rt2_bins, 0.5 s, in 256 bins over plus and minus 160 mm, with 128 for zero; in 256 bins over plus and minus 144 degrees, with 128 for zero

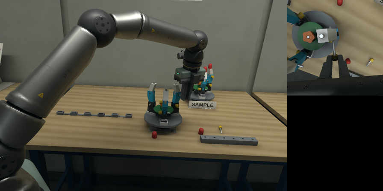R 681 -28 151, 4 12 -99, 96 -28 0, 13. Base. Camera 19 -498 465, 63 68 -37, 74 -67 3

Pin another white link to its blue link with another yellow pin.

0 131 137 128 128 128 128 255 128 128 128
